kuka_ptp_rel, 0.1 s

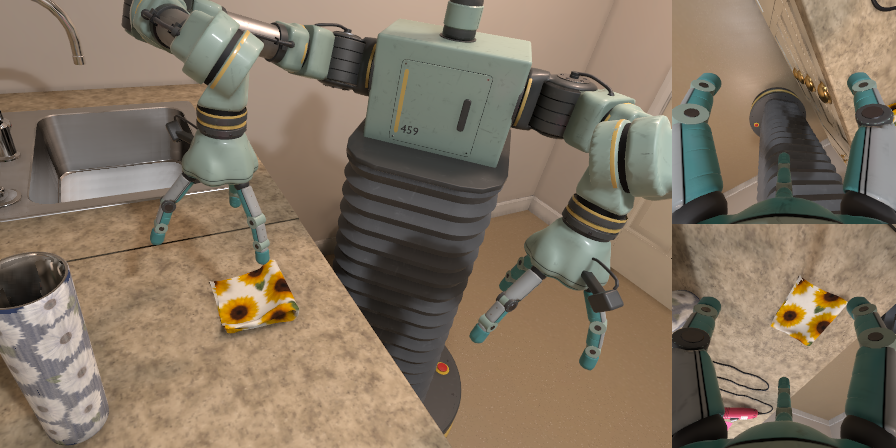R joints 111 42 -101 101 -114 111 68, 506 -228 158, 5 -5 -100, -69 72 -7, 142, tips 0 -82 147, 71 41 147, -71 41 146. L joints 92 48 -78 113 -124 114 -16, 477 201 132, 13 -12 -98, 70 -69 18, 142, tips 0 82 147, 71 -41 146, -71 -41 147. Torso joints 371. Camera 947 63 547, -79 -22 -58, -33 94 10

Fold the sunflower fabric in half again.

; hold
